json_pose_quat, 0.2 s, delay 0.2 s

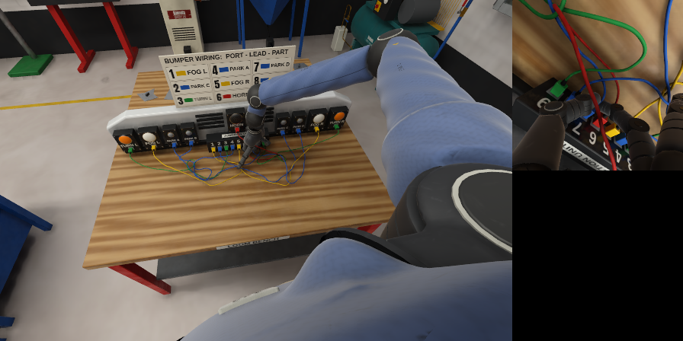R 798 -430 898, 21 -9 -97, -29 94 -15, 52, tips 0 -6 174, 15 125 157, -15 11 178. Base. Head -30 53. Camera 122 -47 1752, 52 -30 -80, -51 -86 0
{"arm": {"position": [0.798, -0.430, 0.898], "rotation": [0.098, -0.156, 0.981, -0.059], "gripper": 0.052, "thumb": [0.000, -0.006, 0.174], "index": [0.015, 0.125, 0.157], "middle": [-0.015, 0.011, 0.178]}, "base": [0.000, 0.000, 0.000], "head": [-0.532, 0.918]}

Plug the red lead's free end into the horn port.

{"arm": {"position": [0.797, -0.428, 0.898], "rotation": [0.098, -0.157, 0.981, -0.059], "gripper": 0.067, "thumb": [0.000, -0.019, 0.177], "index": [0.015, 0.126, 0.156], "middle": [-0.015, 0.016, 0.178]}}
